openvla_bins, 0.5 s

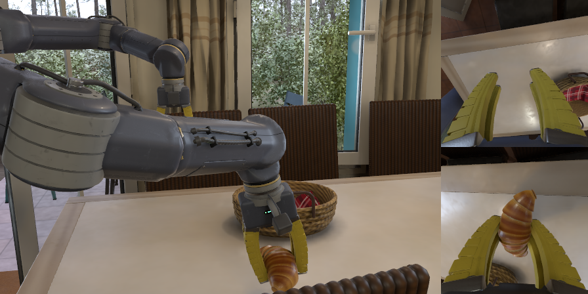R 109 221 783, 22 94 26, -97 23 1, 47. L -133 -24 1290, 3 97 23, 99 -5 11, 60. Camera 1225, -2 -97 -22

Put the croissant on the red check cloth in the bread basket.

134 60 151 129 129 124 106 128 128 128 128 128 128 138
